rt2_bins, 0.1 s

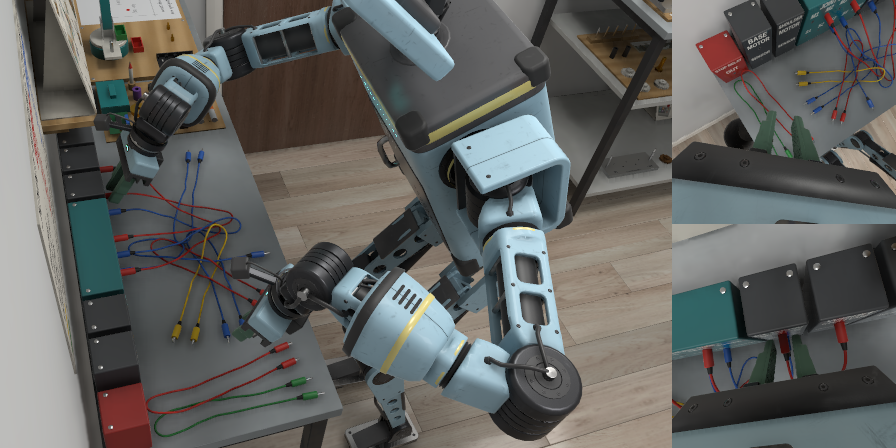R 614 -150 88, 50 1 -87, 1 -100 0, 23. L 470 278 182, 36 -33 -87, -67 -74 0, 23. Base. Camera 668 898 1110, -32 -62 -72, -94 33 13

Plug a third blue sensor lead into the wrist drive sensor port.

0 122 127 135 128 128 126 201 128 128 128 128 128 128 202 128 128 128
